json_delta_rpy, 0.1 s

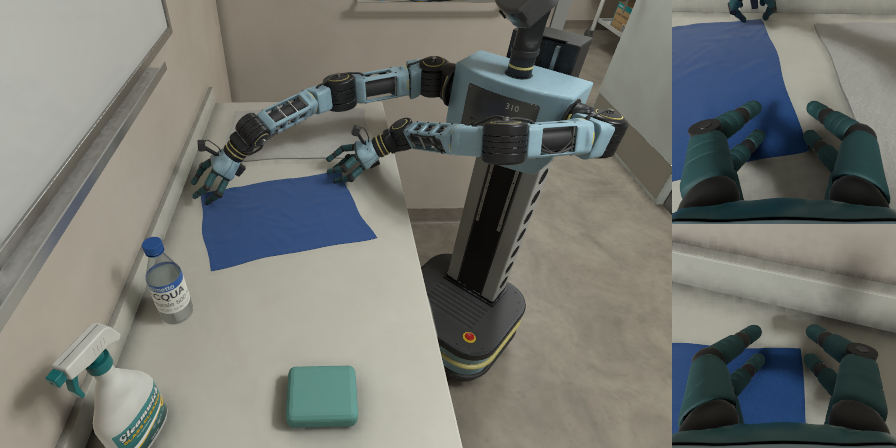R 731 -499 927, 62 -35 -71, -49 -87 0, 46, tips 19 -31 131, 19 31 131, -19 31 131, -19 -31 131. L 413 -310 928, 62 -61 -50, -70 -71 0, 46, tips 19 31 131, 19 -31 131, -19 -30 131, -19 31 131. Camera 1187 422 1657, -55 -51 -66, -69 73 1

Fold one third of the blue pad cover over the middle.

{"right": {"grip": 0.40}, "left": {"position": {"x": -0.6, "y": 0.7, "z": -1.0}}}
